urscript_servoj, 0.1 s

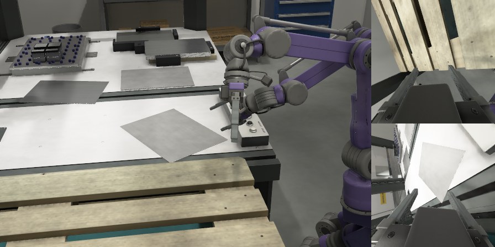R joints -52 21 112 121 -56 -18, 474 236 115, 82 0 -57, -57 0 -82, 80. L joints 56 0 71 -25 71 -18, 155 626 313, -30 49 -82, 43 -70 -58, 80. Torso joints 231. Camera -414 1529 901, 56 -69 -46, -78 -62 -2
servoj([-0.9145, 0.3750, 1.9463, 2.1070, -0.9837, -0.3180]) # right
rq_move(2) # right
servoj([0.9829, -0.0023, 1.2405, -0.4378, 1.2401, -0.3142]) # left
rq_move(0) # left
set_torso([0.231])

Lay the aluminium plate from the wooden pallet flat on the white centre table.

halt
